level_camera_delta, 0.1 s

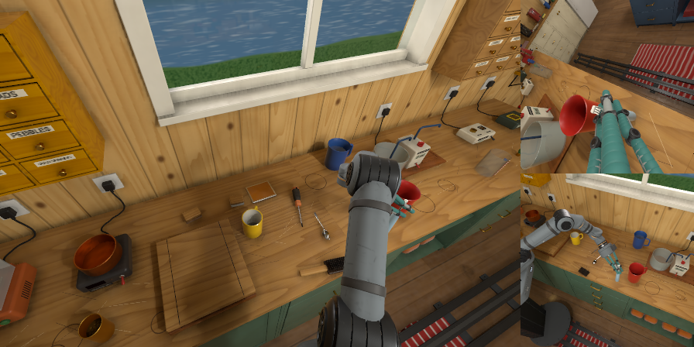R 522 684 487, 81 58 -2, -3 0 -100, 21. Base. Camera 838, 0 71 70, 100 0 0

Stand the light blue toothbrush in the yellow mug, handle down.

R500500500500500500479 B500500500
